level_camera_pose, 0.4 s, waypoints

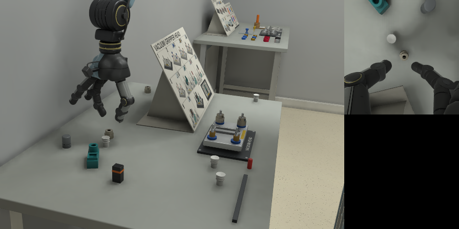R -159 404 1064, 0 100 0, -82 0 58, 42, tips 0 -34 175, 30 125 157, 0 31 178, -30 124 157. Base. Camera 488, 2 35 93, 100 -5 0
R460601516500600500418500558042t500500500i500500500m500500500r500500500 B500500500

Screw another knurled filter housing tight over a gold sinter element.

R458616517499600500416500555042
